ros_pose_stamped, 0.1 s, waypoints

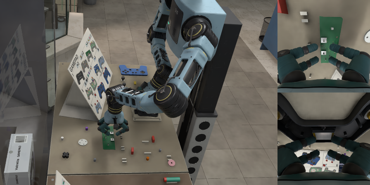R 221 1 28, 51 0 -86, -1 100 0, 31, tips 19 -24 110, 19 23 109, -19 17 107, -19 -18 107. L 362 213 23, 0 0 -100, 100 0 0, 23, tips 19 20 110, 19 -20 110, -19 -20 110, -19 20 110. Base. Camera 520 1326 1069, -18 -79 -58, -98 13 12
right_pose: {position: {x: 0.2208, y: 0.0015, z: 0.0277}, orientation: {x: -0.003, y: 0.965, z: 0.000, w: 0.263}}
right_gripper: {position: 0.0307}
right_thumb: {thumb_x: 0.0186, thumb_y: -0.0236, thumb_z: 0.1096}
right_index: {index_x: 0.0186, index_y: 0.0233, index_z: 0.1094}
right_middle: {middle_x: -0.0186, middle_y: 0.0169, middle_z: 0.1066}
right_ring: {ring_x: -0.0186, ring_y: -0.0179, ring_z: 0.1070}
left_pose: {position: {x: 0.3619, y: 0.2132, z: 0.0233}, orientation: {x: -0.709, y: -0.706, z: 0.000, w: 0.001}}
left_gripper: {position: 0.0234}
left_thumb: {thumb_x: 0.0186, thumb_y: 0.0197, thumb_z: 0.1096}
left_index: {index_x: 0.0186, index_y: -0.0199, index_z: 0.1096}
left_middle: {middle_x: -0.0186, middle_y: -0.0196, middle_z: 0.1095}
left_ring: {ring_x: -0.0186, ring_y: 0.0197, ring_z: 0.1095}
base: {forward: 0.0000, left: 0.0000, turn_left: 0.000}

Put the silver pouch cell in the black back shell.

right_pose: {position: {x: 0.2208, y: 0.0013, z: 0.0262}, orientation: {x: -0.003, y: 0.965, z: 0.000, w: 0.263}}
right_gripper: {position: 0.0159}
right_thumb: {thumb_x: 0.0186, thumb_y: -0.0195, thumb_z: 0.1083}
right_index: {index_x: 0.0186, index_y: 0.0164, index_z: 0.1056}
right_middle: {middle_x: -0.0186, middle_y: 0.0167, middle_z: 0.1065}
right_ring: {ring_x: -0.0186, ring_y: -0.0178, ring_z: 0.1071}
left_pose: {position: {x: 0.3619, y: 0.2134, z: 0.0233}, orientation: {x: -0.708, y: -0.706, z: 0.001, w: 0.001}}
left_gripper: {position: 0.0233}
left_thumb: {thumb_x: 0.0186, thumb_y: 0.0197, thumb_z: 0.1095}
left_index: {index_x: 0.0186, index_y: -0.0195, index_z: 0.1095}
left_middle: {middle_x: -0.0186, middle_y: -0.0197, middle_z: 0.1094}
left_ring: {ring_x: -0.0186, ring_y: 0.0197, ring_z: 0.1094}
base: {forward: 0.0004, left: 0.0006, turn_left: 0.000}
